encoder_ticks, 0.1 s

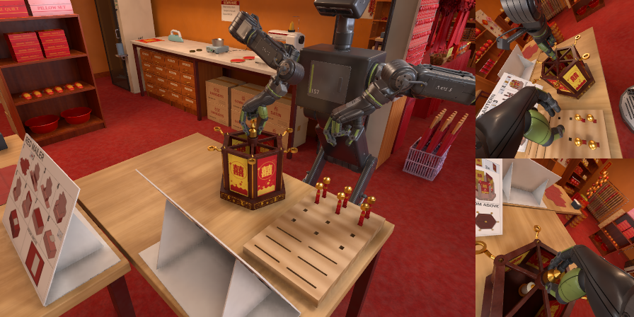R joints 122 7 -115 96 95 -96 137, 472 -54 208, 1 0 -100, 54 -84 1, 16, tips 16 31 124, 26 64 125, 5 60 124, -10 43 56, -22 42 51. L joints 108 71 -92 119 110 -65 -13, 400 218 237, 0 1 -100, -49 87 1, 24, tips 15 -27 124, 24 -67 125, 6 -66 126, -10 -40 66, -22 -39 60. Torso joints 408. Base. Camera 1169 531 626, -63 -59 -50, -68 73 0
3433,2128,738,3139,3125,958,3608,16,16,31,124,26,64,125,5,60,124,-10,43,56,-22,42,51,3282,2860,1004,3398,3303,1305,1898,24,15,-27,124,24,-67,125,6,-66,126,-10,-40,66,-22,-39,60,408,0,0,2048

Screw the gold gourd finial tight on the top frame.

3413,2073,720,3019,3240,882,3744,1,22,67,107,20,41,115,5,45,117,-11,44,55,-22,42,51,3281,2859,1003,3399,3302,1307,1899,24,15,-27,124,24,-67,125,6,-66,126,-10,-40,65,-21,-39,60,409,0,0,2048
